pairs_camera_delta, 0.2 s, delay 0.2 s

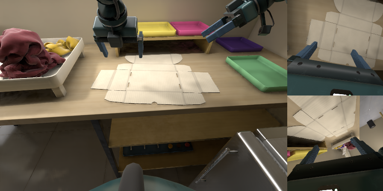R 225 -212 446, -75 43 50, -25 52 -82, 110. L -71 -145 435, 2 35 94, 100 3 -3, 110. Base. Head -4 42. Camera 340, 0 -74 -67

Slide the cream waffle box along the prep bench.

R: position x=+0 y=-1 z=+25 rotation rx=-12.2 ry=+0.9 rz=+11.7 | L: position x=+37 y=+19 z=+14 rotation rx=+5.1 ry=-0.1 rz=+0.0 | base forward=+0 left=+0 turn_left=+0.0
